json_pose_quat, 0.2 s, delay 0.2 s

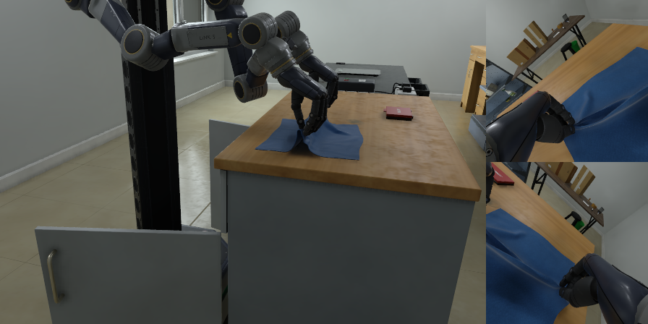R 638 155 905, 1 0 -100, 67 75 1, 0, tips 15 38 125, 21 51 126, 4 50 125, -12 47 122, -27 49 109. L 474 319 905, 0 1 -100, -66 -75 -1, 0, tips 15 -39 126, 22 -52 126, 4 -51 125, -13 -47 122, -27 -49 109. Camera 1360 -384 1151, -83 43 -35, 46 89 1
{"right": {"position": [0.638, 0.155, 0.905], "rotation": [0.003, 0.357, 0.934, 0.002], "gripper": 0.000, "thumb": [0.015, 0.038, 0.125], "index": [0.021, 0.051, 0.126], "middle": [0.004, 0.050, 0.125], "ring": [-0.012, 0.047, 0.122], "little": [-0.027, 0.049, 0.109]}, "left": {"position": [0.474, 0.319, 0.905], "rotation": [0.005, -0.935, 0.356, 0.000], "gripper": 0.000, "thumb": [0.015, -0.039, 0.126], "index": [0.022, -0.052, 0.126], "middle": [0.004, -0.051, 0.125], "ring": [-0.013, -0.047, 0.122], "little": [-0.027, -0.049, 0.109]}}

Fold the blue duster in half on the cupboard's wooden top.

{"right": {"position": [0.638, 0.156, 0.882], "thumb": [0.015, 0.049, 0.122], "index": [0.020, 0.045, 0.123], "middle": [0.004, 0.048, 0.124], "ring": [-0.012, 0.048, 0.122]}, "left": {"position": [0.475, 0.319, 0.879], "thumb": [0.016, -0.051, 0.122], "index": [0.021, -0.044, 0.123], "middle": [0.004, -0.049, 0.125], "little": [-0.027, -0.048, 0.109]}}
